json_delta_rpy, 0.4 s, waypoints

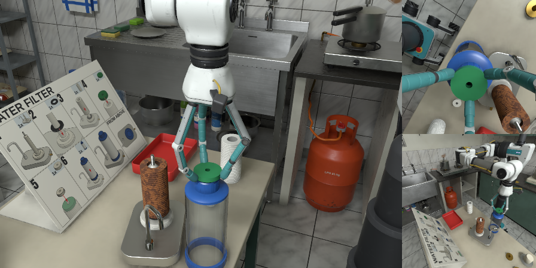R 377 150 228, 0 0 -100, 100 -6 0, 45, tips 0 -29 199, 24 15 199, -25 15 199. Camera 229 685 618, 25 -83 -49, -96 -29 0

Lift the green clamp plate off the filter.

{"arm": {"position": {"x": 0.6, "y": -1.6, "z": -4.5}, "grip": 0.18, "thumb": {"thumb_x": 0.0, "thumb_y": 8.1, "thumb_z": -1.5}, "index": {"index_x": -15.1, "index_y": -6.9, "index_z": -4.0}, "middle": {"middle_x": 15.7, "middle_y": -6.4, "middle_z": -4.0}}}
